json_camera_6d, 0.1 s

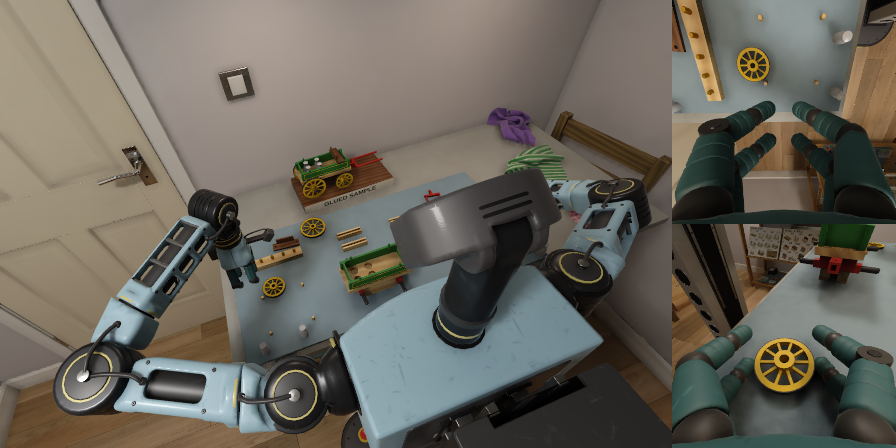R 378 73 963, -64 76 -11, -68 -50 53, 56, tips 19 -37 131, 19 34 131, -19 40 131, -19 -39 131. L -209 121 787, 8 67 74, 30 69 -66, 15, tips 19 15 131, 19 -16 131, -19 -16 131, -19 16 131. Base. Camera 1629, -8 -67 -74
{"right": {"position": [0.378, 0.073, 0.963], "rotation": [-0.350, -0.416, -0.839, -0.681, -0.502, 0.533], "gripper": 0.056, "thumb": [0.019, -0.037, 0.131], "index": [0.019, 0.034, 0.131], "middle": [-0.019, 0.040, 0.131], "ring": [-0.019, -0.039, 0.131]}, "left": {"position": [-0.209, 0.121, 0.787], "rotation": [0.949, -0.279, 0.148, 0.305, 0.687, -0.660], "gripper": 0.015, "thumb": [0.019, 0.015, 0.131], "index": [0.019, -0.016, 0.131], "middle": [-0.019, -0.016, 0.131], "ring": [-0.019, 0.016, 0.131]}, "base": [0.000, 0.000, 0.000]}

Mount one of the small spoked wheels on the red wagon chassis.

{"right": {"position": [0.379, 0.073, 0.963], "rotation": [-0.350, -0.417, -0.839, -0.681, -0.502, 0.533], "gripper": 0.059, "thumb": [0.019, -0.037, 0.131], "index": [0.019, 0.037, 0.131], "middle": [-0.019, 0.037, 0.131], "ring": [-0.019, -0.038, 0.131]}, "left": {"position": [-0.209, 0.121, 0.787], "rotation": [0.949, -0.280, 0.147, 0.305, 0.686, -0.660], "gripper": 0.015, "thumb": [0.019, 0.016, 0.131], "index": [0.019, -0.016, 0.131], "middle": [-0.019, -0.016, 0.131], "ring": [-0.019, 0.016, 0.131]}, "base": [0.000, 0.000, 0.000]}
